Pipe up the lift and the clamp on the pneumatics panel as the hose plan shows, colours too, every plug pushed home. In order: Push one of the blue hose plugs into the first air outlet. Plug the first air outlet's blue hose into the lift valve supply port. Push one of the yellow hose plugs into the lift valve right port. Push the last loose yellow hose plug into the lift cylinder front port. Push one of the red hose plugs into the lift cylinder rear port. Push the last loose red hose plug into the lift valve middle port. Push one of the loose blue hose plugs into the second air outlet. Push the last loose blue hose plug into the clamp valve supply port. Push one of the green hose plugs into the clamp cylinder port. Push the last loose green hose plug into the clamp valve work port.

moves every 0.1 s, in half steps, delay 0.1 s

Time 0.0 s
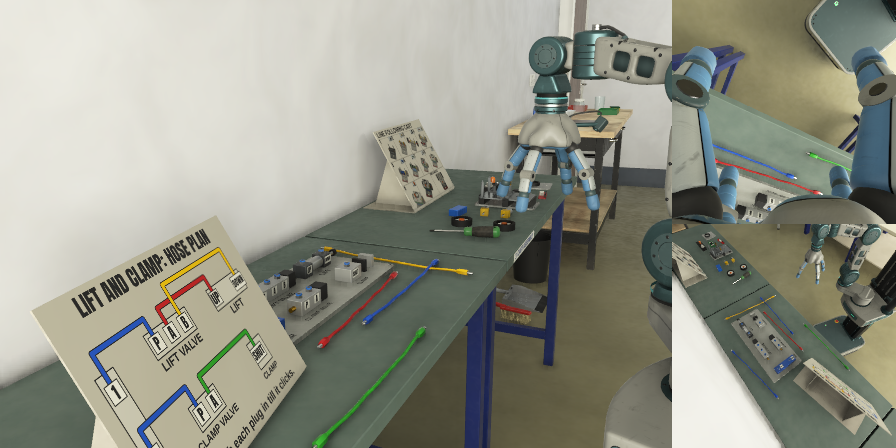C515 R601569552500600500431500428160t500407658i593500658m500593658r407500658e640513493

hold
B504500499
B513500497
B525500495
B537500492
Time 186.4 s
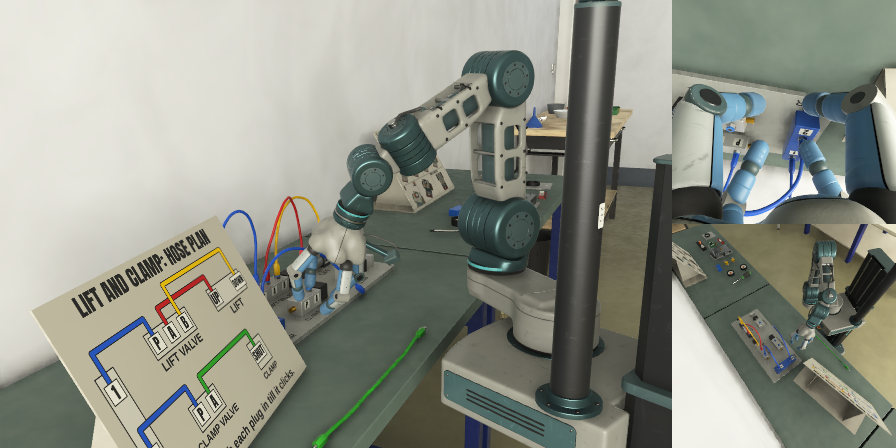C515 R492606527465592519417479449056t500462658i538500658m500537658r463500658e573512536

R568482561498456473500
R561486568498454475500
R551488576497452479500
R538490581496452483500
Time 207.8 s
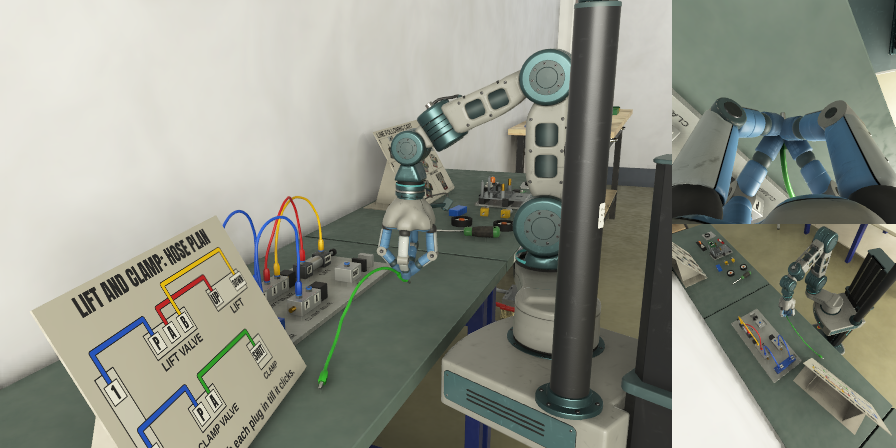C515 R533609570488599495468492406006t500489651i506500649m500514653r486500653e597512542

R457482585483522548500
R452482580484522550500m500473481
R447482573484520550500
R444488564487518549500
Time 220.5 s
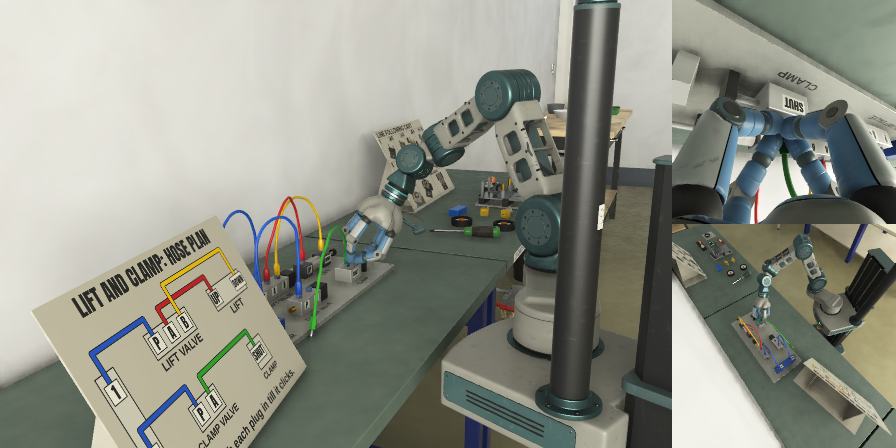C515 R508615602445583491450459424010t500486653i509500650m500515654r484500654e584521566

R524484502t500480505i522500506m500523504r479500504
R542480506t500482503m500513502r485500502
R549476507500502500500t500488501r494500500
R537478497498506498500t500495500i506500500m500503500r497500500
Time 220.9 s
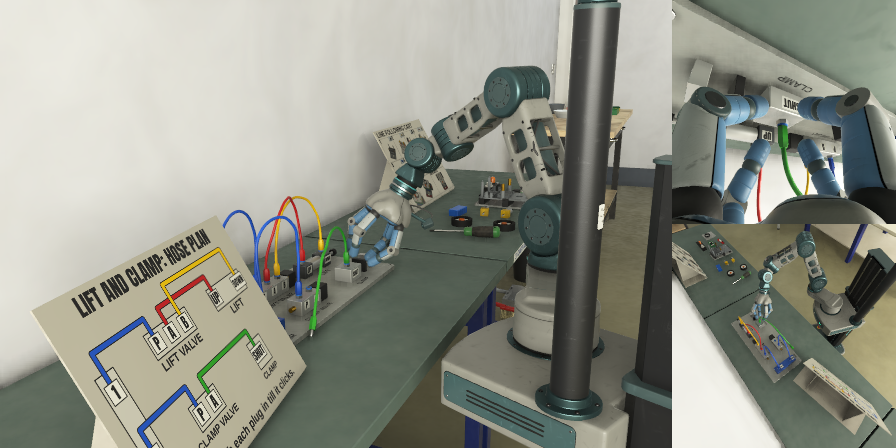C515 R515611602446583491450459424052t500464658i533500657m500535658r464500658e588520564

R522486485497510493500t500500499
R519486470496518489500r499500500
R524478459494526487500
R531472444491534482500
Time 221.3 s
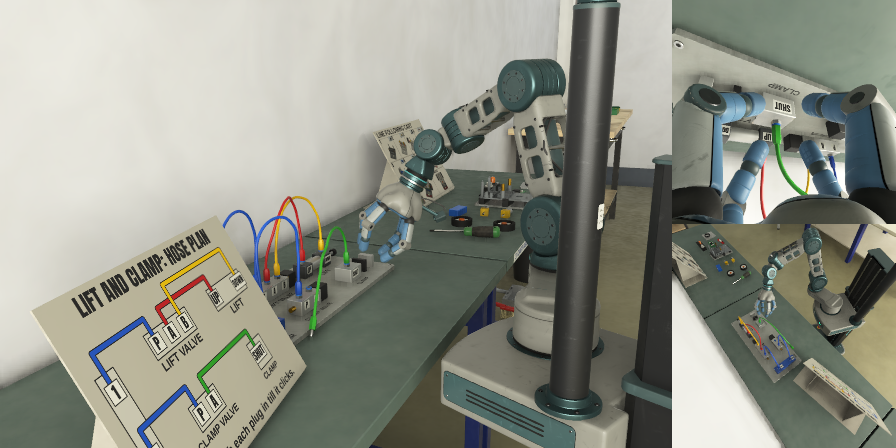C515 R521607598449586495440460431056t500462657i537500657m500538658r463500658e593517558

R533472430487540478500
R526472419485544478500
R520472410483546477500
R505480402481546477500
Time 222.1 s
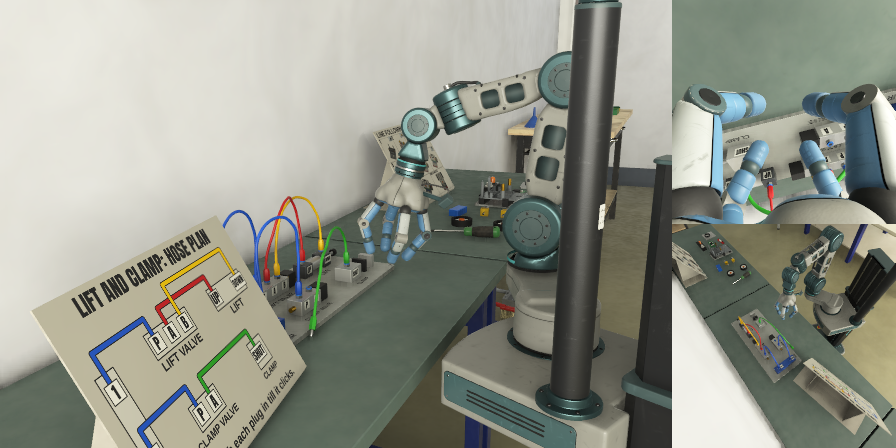C515 R525598562477597498403477494056t500462657i538500657m500538658r463500658e603513535

R446494427489550482500
R442494439492550483500
R437496448496552485500
R434502454500554488500
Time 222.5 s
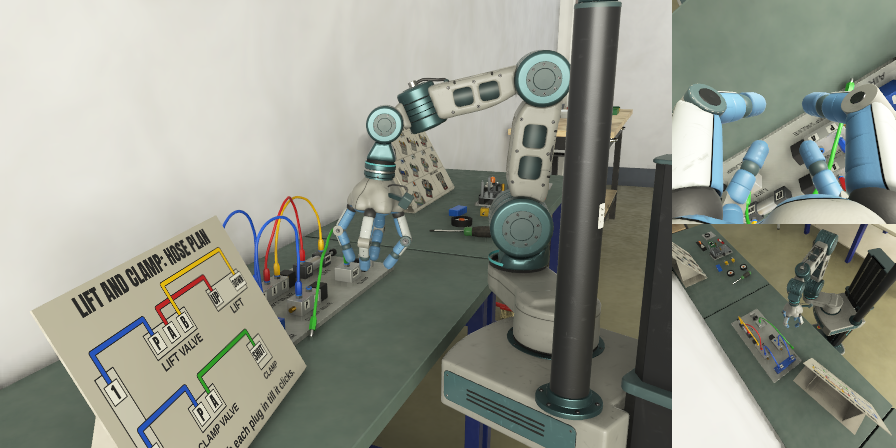C515 R512597545490599498407491536056t500462657i538500657m500538658r463500658e587513539

R436508458501554490500
R435512462501552490500
R439516465503550492500
R448516470505542495500
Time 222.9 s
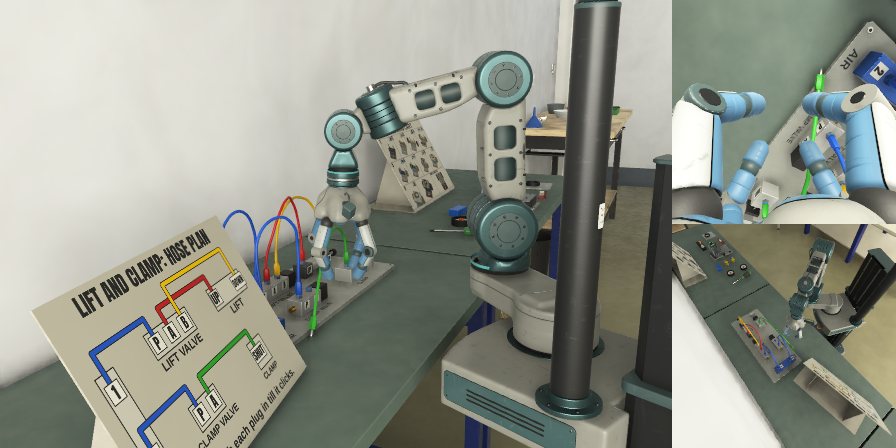C515 R498599537498600502428497569056t500462657i538500657m500538658r463500658e568513537

R459512476505534497500
R470508483502524498500
R479506489502516500500
R490504497500508500500
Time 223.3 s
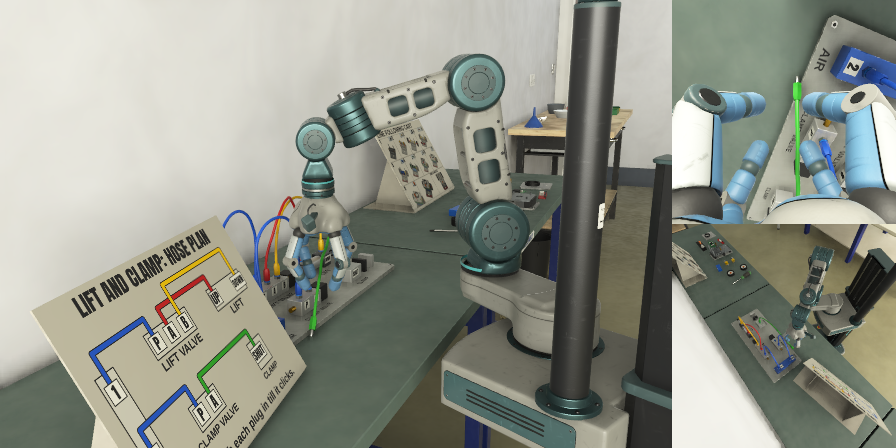C515 R491601533501600504443497582056t500462657i538500657m500538658r463500658e559513534

R498500500500502500500
hold
hold
R498518500499494508500t500504500i495500500m500494500r505500500
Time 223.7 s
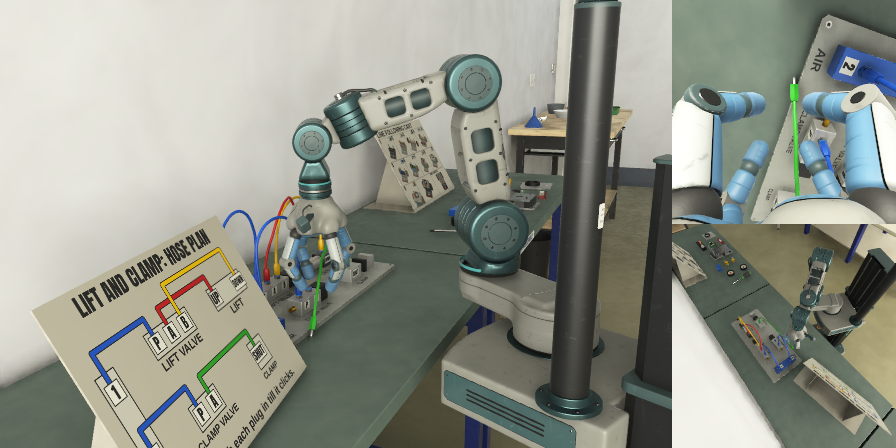C515 R491601533501600504444497583056t500462657i538500657m500538658r463500658e558514534

R493540503498488514500
R493562505497482520500t500504500r505500500
R491576505497480522500t500504500i495500500m500495500r505500500
R491570503498486516500t500504500i496500500
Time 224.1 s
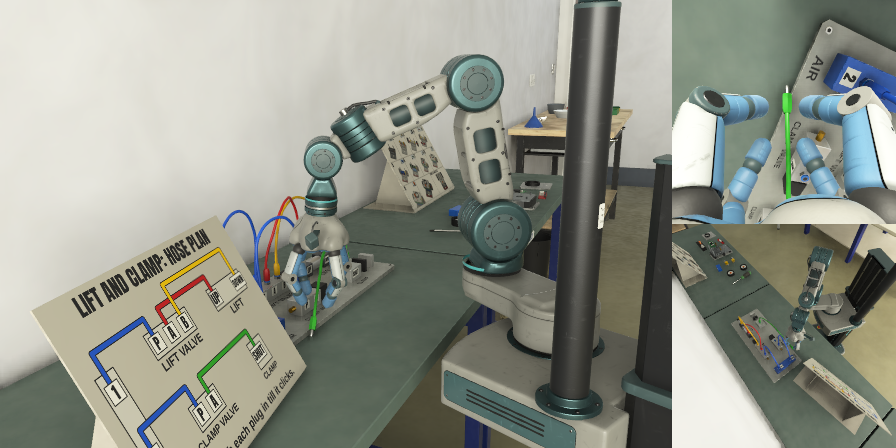C515 R489611533490599502437492577047t500466657i533500657m500532658r467500658e560514535

R494556501499494508500t500502500i496500499m500495499r504500499
R496538499499498504500t500508497i487500495m500486495r514500495
R498524500t500502500i496500499m500496499r504500499
Rt500506498i491500497m500491497r509500497
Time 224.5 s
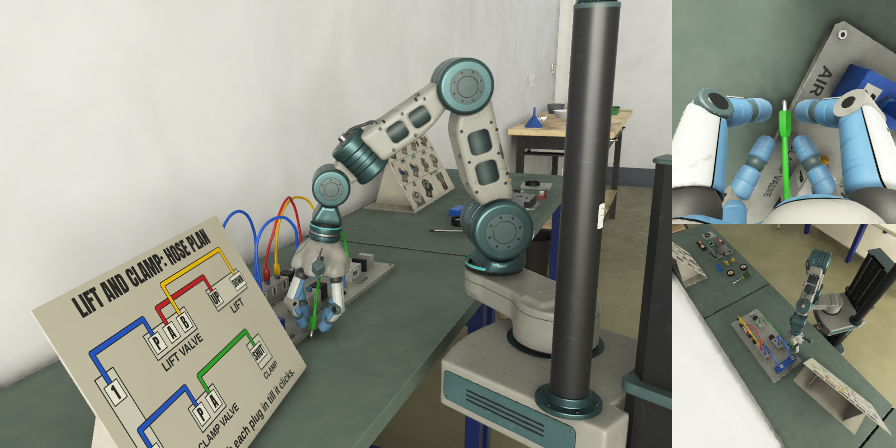C515 R487623533484599501434489574029t500473656i524500655m500522655r477500655e555515535

Rt500497502i506500503m500507503r493500503
Rm500507502r493500502
Rt500508501i495500502m500494502r506500502
Rt500511501i490500501r510500501
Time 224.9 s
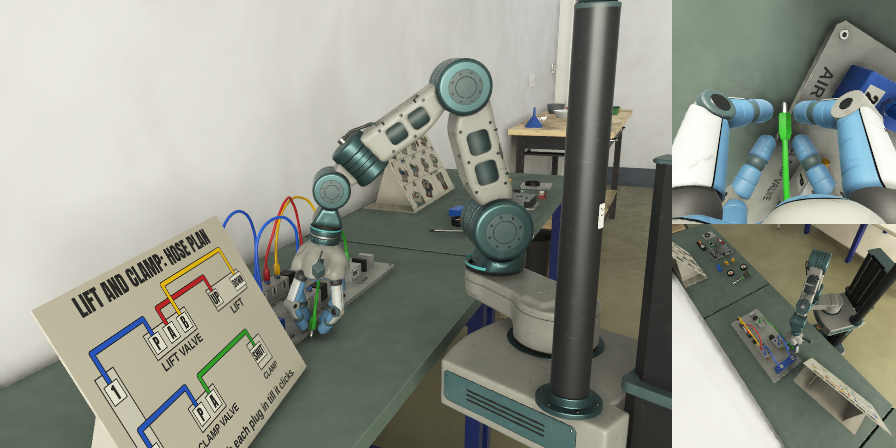C515 R487623533484599501434489574036t500471657i527500657m500527657r473500657e555515535

Rt500512500i488500500m500488500r511500500
Ri494500500m500498500
Rt500507496i490500495m500489495r511500495
Rt500515491i477500486m500476486r524500486
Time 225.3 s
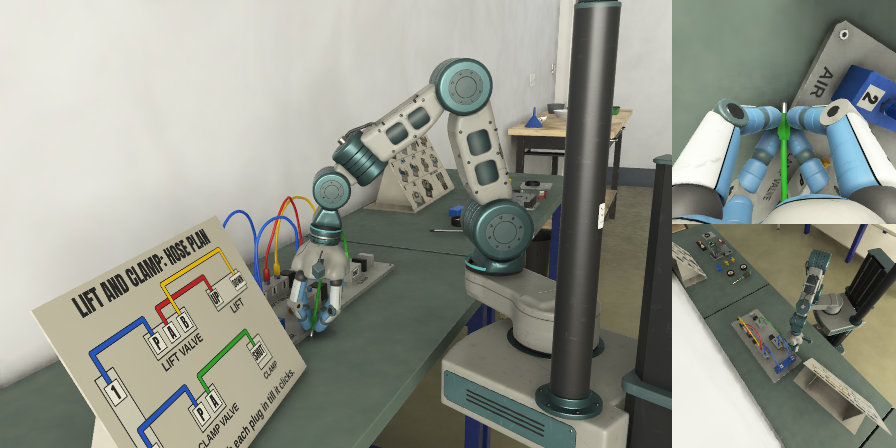C515 R487623533484599501434489574013t500484657i517500658m500516657r484500657e555515535

Rt500522486i466500476m500465475r534500476
Rt500521486i466500475m500466475r534500475
Ri467500476r533500476
Rt500520487
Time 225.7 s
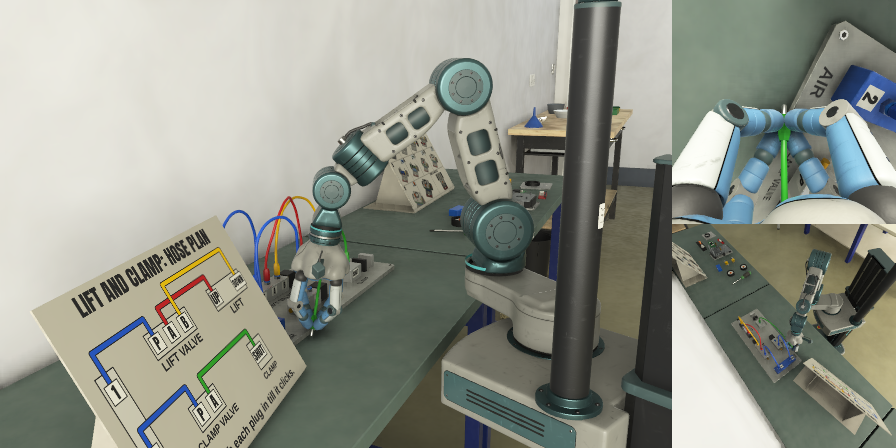C515 R487623533484599501434489574008t500486655i514500656m500513656r487500656e555515535

Rt500520488
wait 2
R502494502
R503486505500498500500
R512476502502492500500
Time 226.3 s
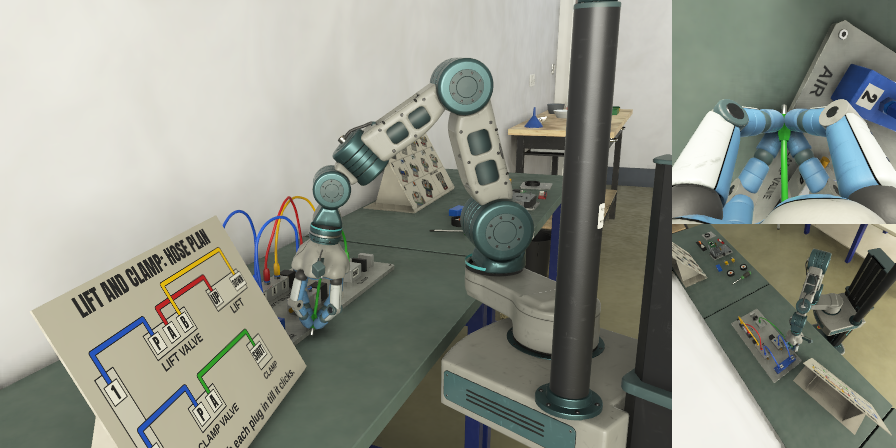C515 R487622534484599501434489574008t500486655i514500656m500513656r487500656e556515536

R523472497506486503500
R530468502509478505500
R532468515513474508500
R531474535515472508500
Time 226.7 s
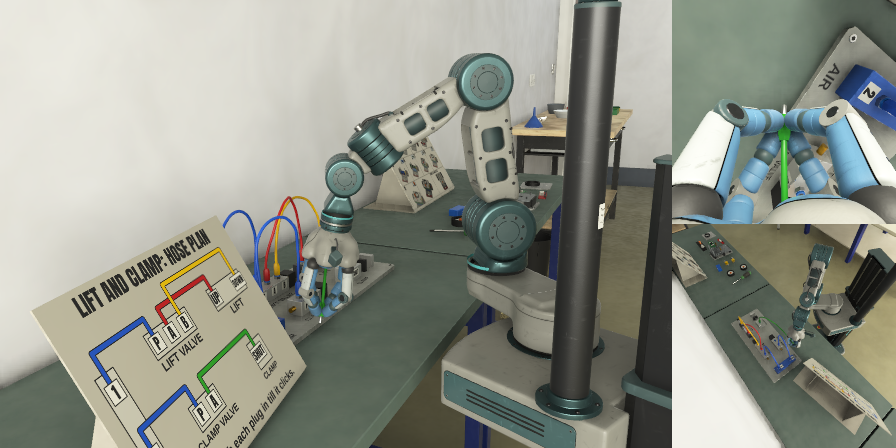C515 R492616534481598504425483564008t500486655i514500656m500513656r487500656e564513536

R527478553515472508500
R514482569515476508500
R501484577515480506500
R489480573520486501500
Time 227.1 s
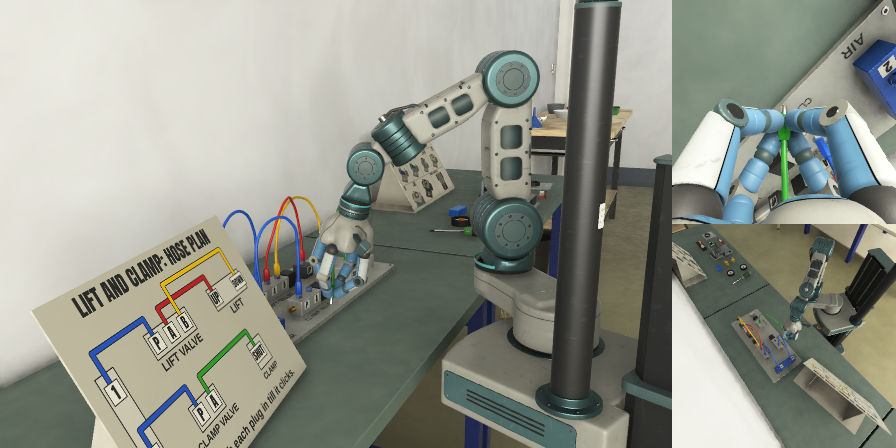C515 R496611547473596510416471546008t500486655i514500656m500513656r487500656e576512538

R479474562527488498500
R467470542535484497500
R462468527539482496500t500519488
R461476514539482496500
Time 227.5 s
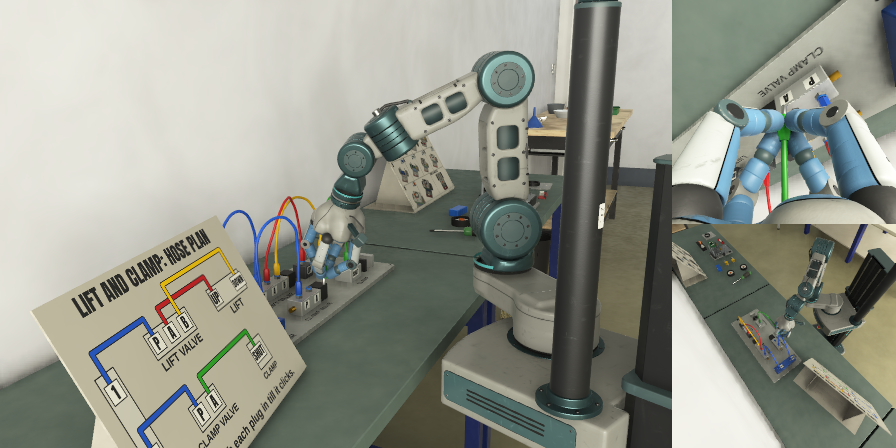C515 R490604560472591529410464526007t500486655i514500656m500513656r487500656e572513537

R467488507535484497500
R475498502526488500500
R484504500518492501500
R492510501510496500500t500520487
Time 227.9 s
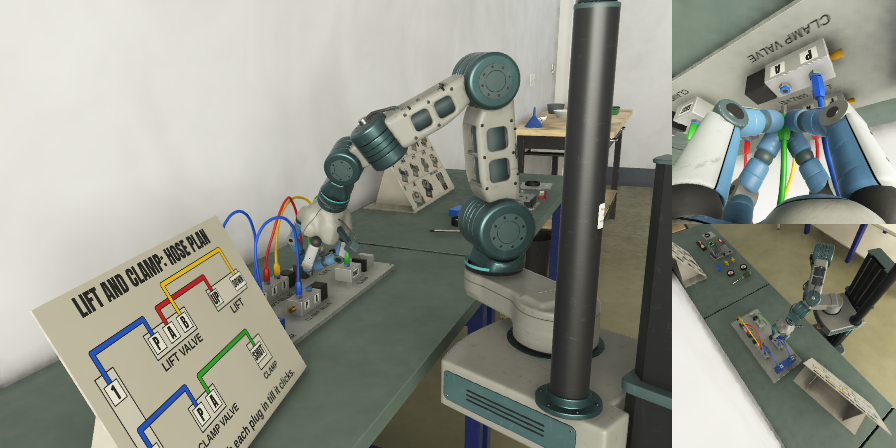C515 R485603561469585544408461510007t500486655i514500656m500513656r487500656e565513534

R496514499
R500508500502500500500
hold
hold
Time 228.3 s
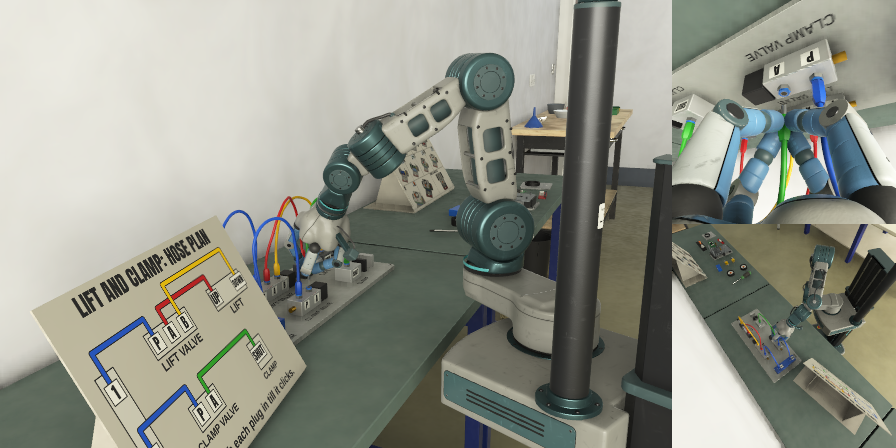C515 R484605562469584545408461509007t500487655i514500656m500513656r487500656e563513534

R500502500
hold
R500506502498500500500
R497512504496500497500
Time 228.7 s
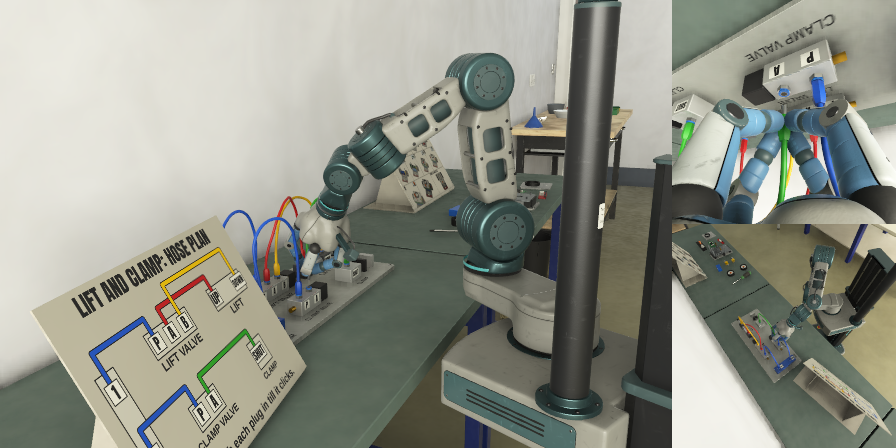C515 R484605562469584545408461509007t500487655i514500656m500513656r487500656e563513534

R497518504496500497500
R500522502496500497500
R500520502
R500516502498500500500
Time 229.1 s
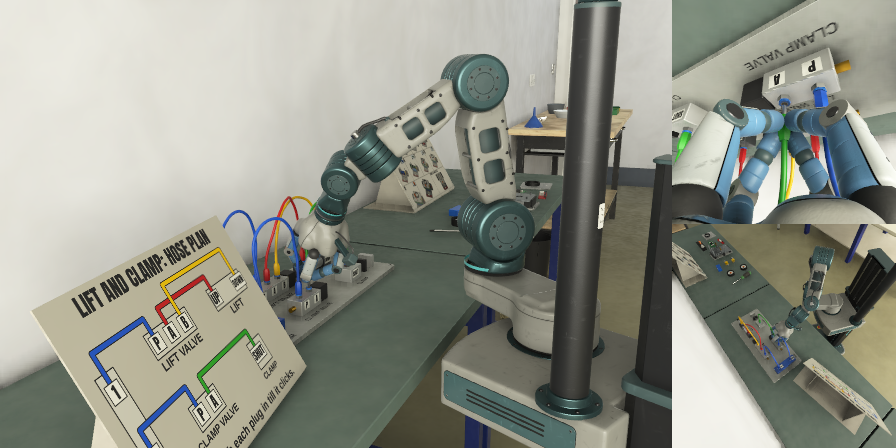C515 R484609562471585543407463510007t500487655i514500656m500513656r487500656e561514534

R500512500
R500512500
R500510500
hold
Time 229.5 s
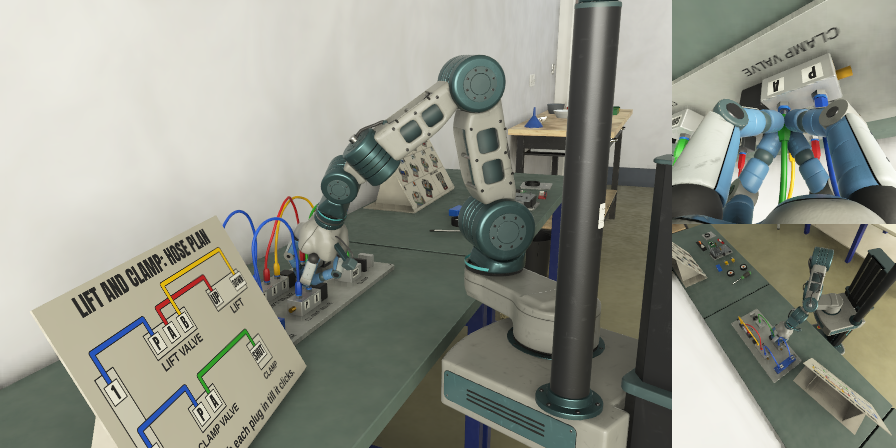C515 R484611562470586542408463510007t500487655i514500656m500513656r487500656e559514534

hold
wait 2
R500512500
R500520500
R500524498
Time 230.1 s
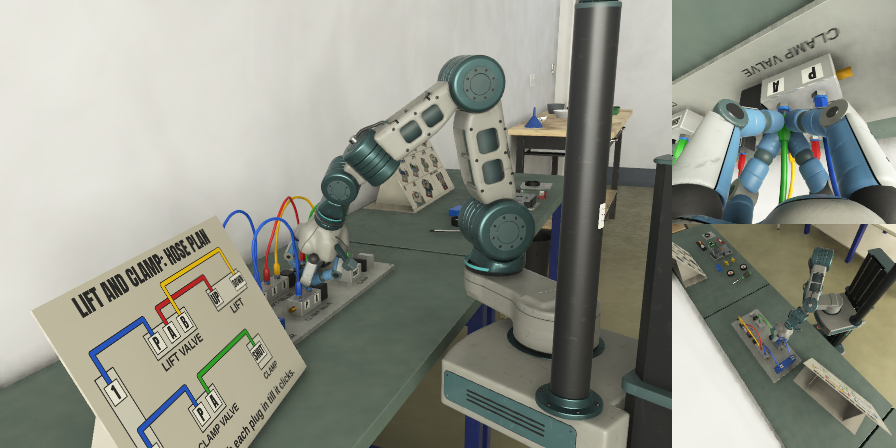C515 R484612562470585543408463510007t500487655i514500656m500513656r487500656e559514534

R500528498
hold
hold
R500520500
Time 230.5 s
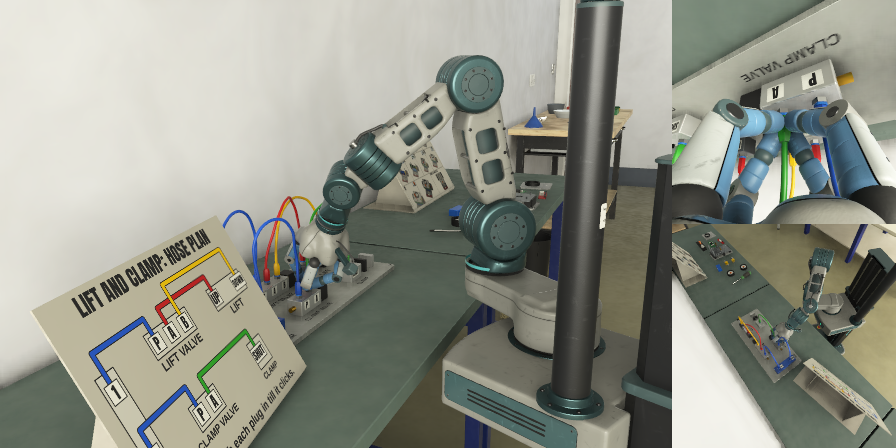C515 R484613562470585543408462510007t500487654i513500655m500513656r487500656e558514534

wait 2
R498508500t500517490i472500480m500471479r529500479
R498500500t500506496i486500491m500485490r514500490
R498498502t500488502i509500500m500509500r491500500
R500496500t500489503i510500502m500511502r489500502
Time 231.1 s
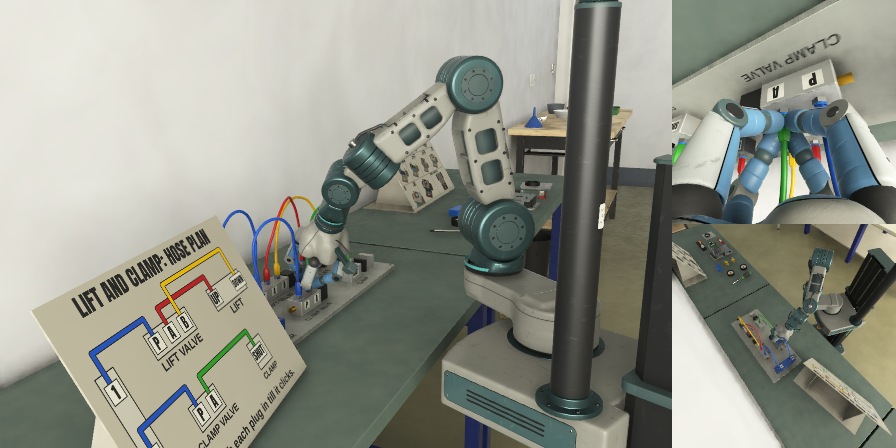C515 R484613562471586542408463510007t500487655i514500655m500513656r487500656e559514534

R505490491t500478503i522500502m500523502r478500502
R513484480t500485502i523500503m500522502r483500502
R523476467t500492500i517500501m500519500r489500500
R528472462t500497500i506500500m500514499r495500500
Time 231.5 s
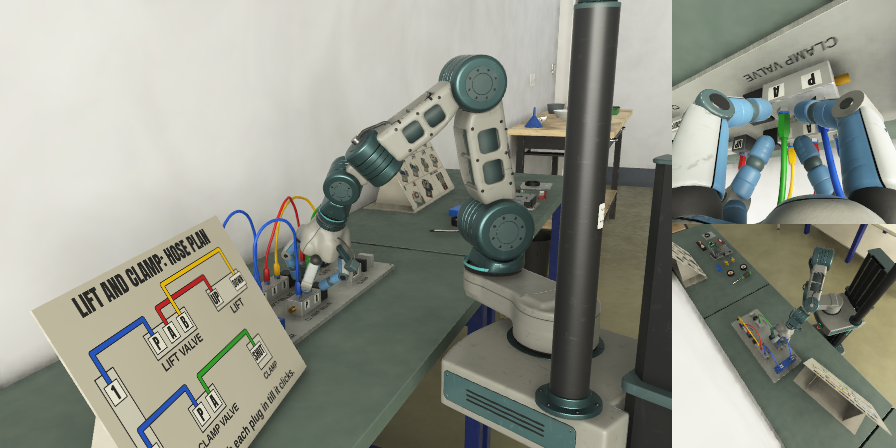C515 R486610559470586542408463510050t500466658i535500658m500535658r467500657e563513534

R526476476498494500500t500495500i503500500m500513499r494500500
R523480495498490500500m500510499
R529472510494482501500m500506500
R538462516491476503500m500496501
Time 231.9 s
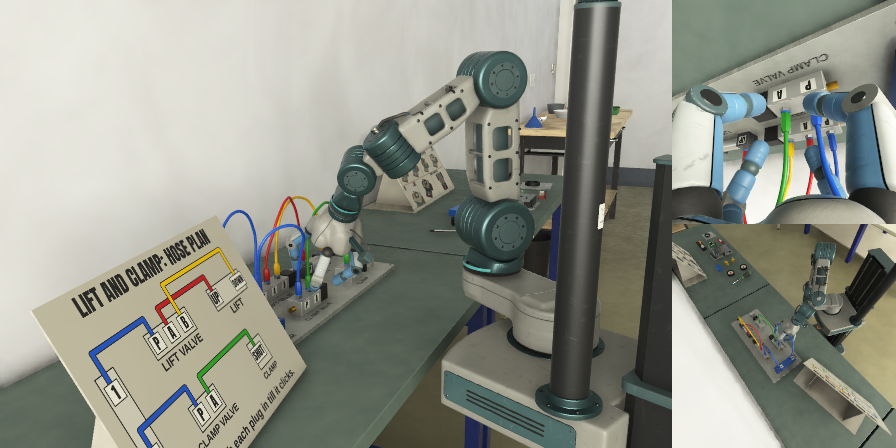C515 R491605555468586539407463505069t500461658i539500658m500549656r461500657e574512537

R551448522493470503500m500491501
R559440527495464503500m500491501
R563430536497460506500m500494500
R566424544499460506500
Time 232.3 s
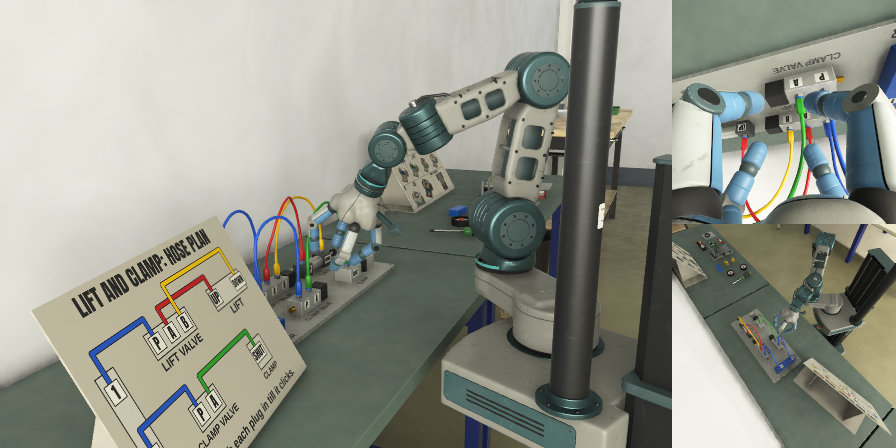C515 R500595559459587528409461488063t500460658i540500658m500543657r461500657e594514540

R568422547505460509500e599508458
R564424546511462510500
R559430541514468514500
R547438535514474516500
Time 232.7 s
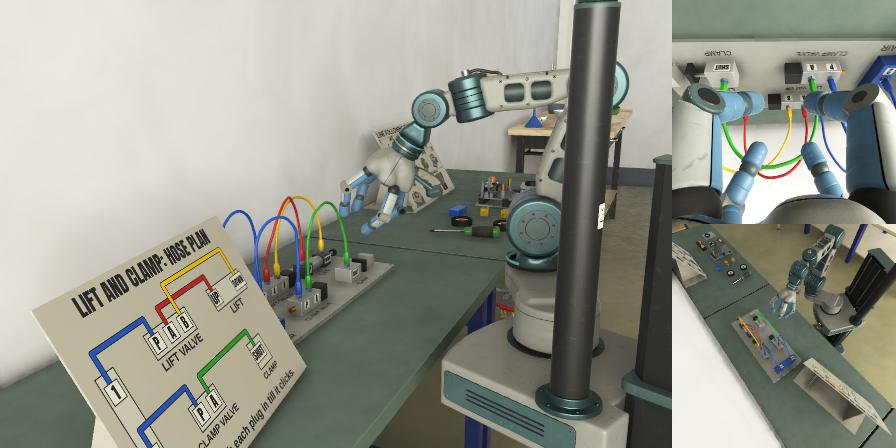C515 R514579568447583518419457461061t500460658i540500658m500540657r460500657e616516533

R541450526512478516500
R532462519510484516500
R519476511506490513500
R509484505502496510500
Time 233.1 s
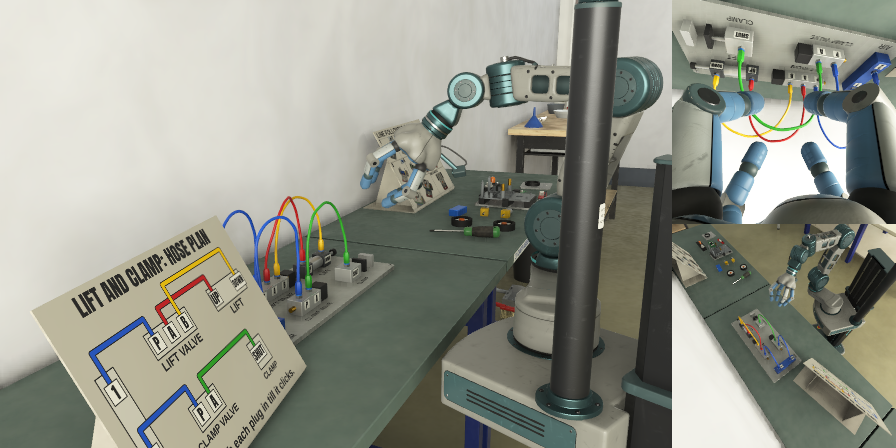C515 R523567574435574516432452444060t500460658i540500658m500540657r460500657e623516522

R504494503501498506500
hold
hold
hold
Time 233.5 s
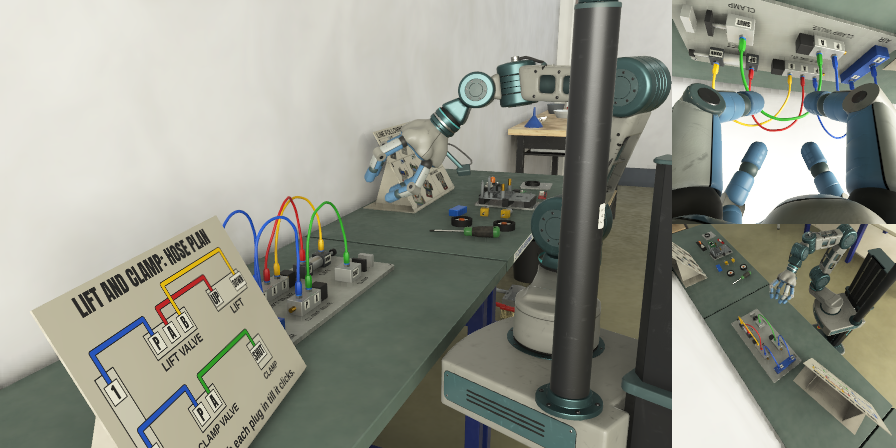C515 R524565575431571515436450441060t500460658i540500658m500540657r460500657e624516520

hold
hold
hold
hold
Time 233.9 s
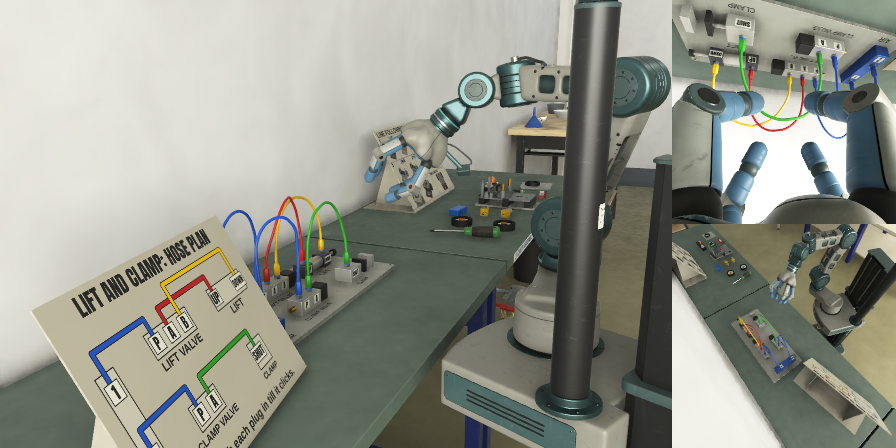C515 R524565575431571515436450441060t500460658i540500658m500540657r460500657e623516520

hold
hold
hold
hold
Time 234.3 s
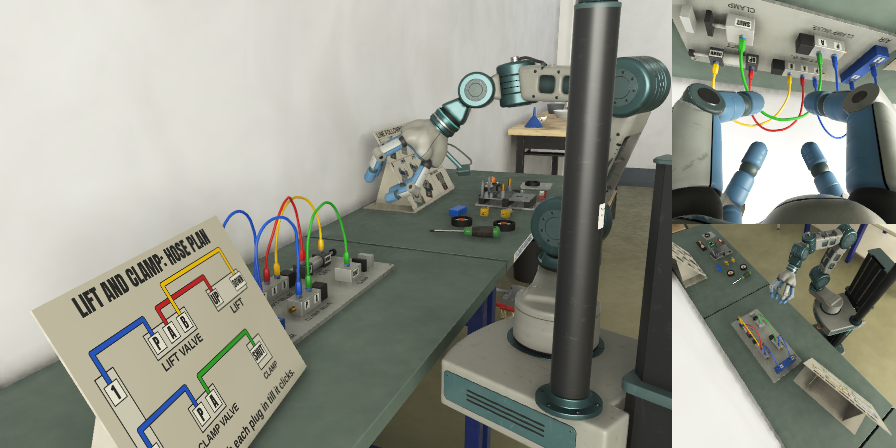C515 R524565575431571515436450441060t500460658i540500658m500540657r460500657e623516520

done
